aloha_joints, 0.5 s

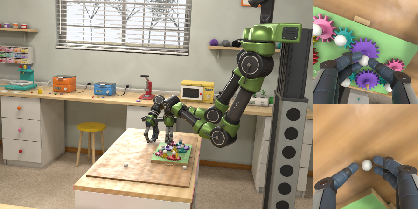R joints 10 20 83 37 -87 113, 616 -246 787, 0 1 -100, -50 -87 -1, 28, tips 0 -23 146, 12 22 146, -12 22 147. L joints -32 15 99 27 -83 140, 491 -91 841, 0 0 -100, 24 -97 0, 10, tips 0 12 144, 12 -15 146, -12 -15 146. Torso joints 573. Base. Camera 255 1837 1434, 16 -97 -20, -98 -17 4
[-0.555, 0.256, 1.732, 0.467, -1.455, 2.444, 0.08, 0.000, 0.012, 0.144, 0.012, -0.015, 0.146, -0.012, -0.015, 0.146, 0.174, 0.346, 1.441, 0.654, -1.516, 1.977, 0.22, 0.000, -0.023, 0.146, 0.012, 0.022, 0.146, -0.012, 0.022, 0.147, 0.573, 0.000, 0.000, 0.000]

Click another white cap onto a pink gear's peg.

[-0.557, 0.246, 1.700, 0.469, -1.417, 2.426, 0.00, 0.000, -0.001, 0.138, 0.012, -0.004, 0.142, -0.012, -0.002, 0.141, 0.174, 0.346, 1.440, 0.655, -1.516, 1.977, 0.22, 0.000, -0.023, 0.146, 0.012, 0.023, 0.146, -0.012, 0.022, 0.147, 0.573, 0.000, 0.000, 0.000]
